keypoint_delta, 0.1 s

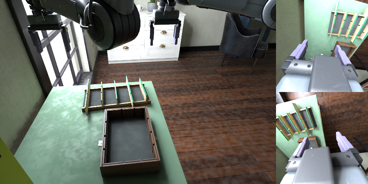R 108 225 702, 0 100 0, 99 0 11, 94. L -321 223 612, 0 100 0, 99 0 11, 94. Camera 518, 0 57 82, 100 0 0

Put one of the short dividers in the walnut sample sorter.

L500500500495500499505500501
